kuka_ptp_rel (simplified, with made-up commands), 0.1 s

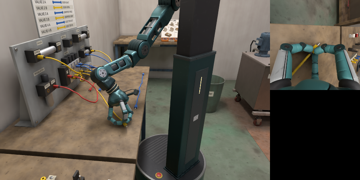R joints -98 44 38 29 -107 -17, -127 483 817, -64 17 -75, -14 94 33, 7, tips 0 -15 136, 5 3 131, -13 7 136. Torso joints 675. Base. Camera -690 864 1290, 71 -56 -42, -62 -78 -2

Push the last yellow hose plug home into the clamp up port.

PTP_REL {A1 0.00, A2 -3.07, A3 7.25, A4 0.79, A5 -1.34, A6 2.35}
GRIP(0.0)
